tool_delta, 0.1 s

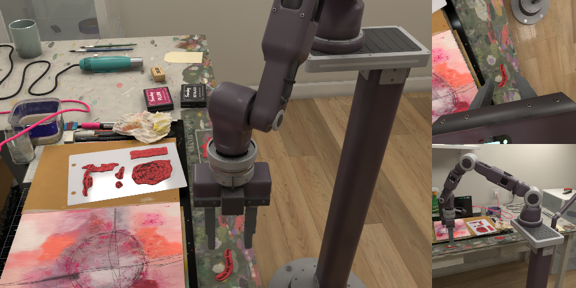R 22 550 480, 0 100 0, 100 0 3, 48. Camera 608, 0 60 80, 100 0 0

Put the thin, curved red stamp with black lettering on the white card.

R500499520500500500477
